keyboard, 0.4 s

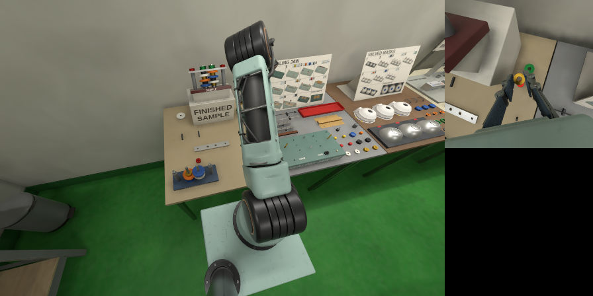R 111 581 736, -30 91 30, 71 0 70, 27. Base. Camera 704, 0 83 56, 100 0 0

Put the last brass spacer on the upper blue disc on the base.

> d3 r39 s82 q11 x9
